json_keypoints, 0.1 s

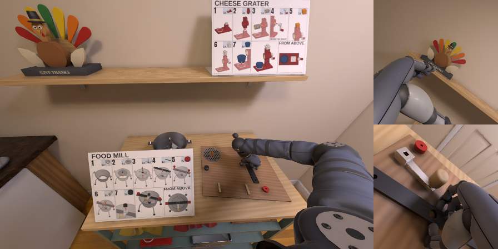R 418 -553 3, 0 0 -100, -38 -93 0, 15, tips 17 25 106, 17 66 107, 6 44 74, -10 40 66, -22 39 60. L 372 330 550, 59 -80 -10, -78 -53 -33, 96, tips 15 12 123, 21 -106 124, 4 -106 125, -13 -107 122, -28 -104 102. Base. Camera 130 -33 646, 75 -31 -58, -39 -92 0
{"right": {"points": [417.9, -553.1, 123.4, 424.5, -537.3, 3.4, 411.4, -569.6, 3.4], "thumb": [16.9, 25.1, 106.3], "index": [17.4, 66.1, 107.2], "middle": [6.3, 43.7, 73.9], "ring": [-9.8, 40.5, 66.1], "little": [-21.7, 39.2, 59.5]}, "left": {"points": [301.6, 426.2, 562.0, 327.2, 299.3, 530.5, 417.5, 360.9, 569.3], "thumb": [15.0, 12.0, 123.1], "index": [21.1, -105.6, 124.2], "middle": [4.0, -106.2, 125.3], "ring": [-12.6, -106.9, 121.5], "little": [-28.1, -104.4, 102.2]}, "base": [0.0, 0.0, 0.000]}

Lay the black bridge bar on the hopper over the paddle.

{"right": {"points": [418.1, -553.2, 121.3, 424.2, -538.0, 1.2, 411.9, -568.6, 1.3], "thumb": [16.8, 27.3, 105.4], "index": [17.4, 63.5, 106.4], "middle": [6.5, 43.6, 73.2], "ring": [-9.8, 40.5, 65.2], "little": [-21.1, 38.7, 58.9]}, "left": {"points": [302.0, 425.6, 562.2, 327.7, 298.7, 530.6, 418.0, 360.3, 569.5]}}
